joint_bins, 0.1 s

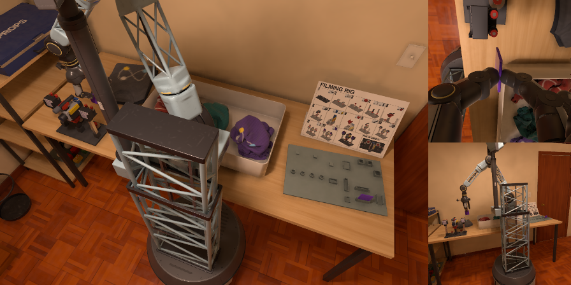R joints -62 22 22 116 -19 45 98, 180 552 313, 10 -1 -100, 99 -2 10, 0, tips 0 -12 175, 30 99 175, 0 9 178, -30 99 175. Torso joints 581. Base. Camera -507 -310 1181, 57 22 -79, 36 -93 0

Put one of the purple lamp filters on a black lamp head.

122 132 128 122 127 131 134 0 128 128 128 128 128 128 128 128 128 128 128 128 128 128 128 128
